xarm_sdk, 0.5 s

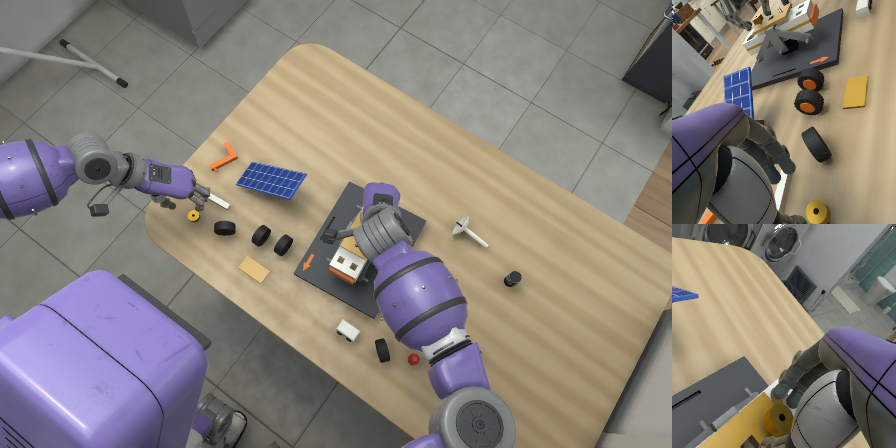R 602 -4 118, -1 0 -100, 89 46 -1, 35, tips 15 22 125, 23 72 126, 7 72 125, -10 40 64. L 422 329 78, 1 1 -100, -64 76 0, 38, tips 15 -20 124, 24 -73 126, 6 -73 125, -10 -41 66. Base. Camera 271 -150 1058, 28 19 -94, 58 -82 0
right.set_servo_cartesian([602.4, -4.2, 117.9, -179.5, -0.2, 117.6])
right.set_gripper_position(313)
right.move_thumb(15.5, 21.9, 124.5)
right.move_index(23.3, 72.3, 125.5)
right.move_middle(6.6, 72.3, 125.2)
right.move_ring(-10.2, 39.9, 64.2)
left.set_servo_cartesian([422.3, 328.9, 78.0, 179.8, 0.8, -139.8])
left.set_gripper_position(334)
left.move_thumb(14.7, -20.4, 124.4)
left.move_index(24.0, -73.2, 125.6)
left.move_middle(5.8, -73.0, 125.3)
left.move_ring(-10.0, -40.5, 65.9)
base.move(0.0, 0.0, 0.0)

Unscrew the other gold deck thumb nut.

right.set_servo_cartesian([604.3, -3.3, 119.1, -179.7, -0.1, 55.4])
right.set_gripper_position(304)
right.move_thumb(15.0, 23.0, 124.6)
right.move_index(23.5, 70.9, 125.5)
right.move_middle(6.6, 71.3, 125.2)
right.move_ring(-10.2, 40.0, 65.5)
left.set_servo_cartesian([422.4, 329.0, 77.8, 179.8, 0.8, -139.9])
left.move_thumb(14.8, -21.0, 124.4)
left.move_index(23.9, -72.6, 125.6)
left.move_middle(5.7, -73.2, 125.4)
left.move_ring(-10.0, -40.9, 65.7)
base.move(0.0, 0.1, 0.0)
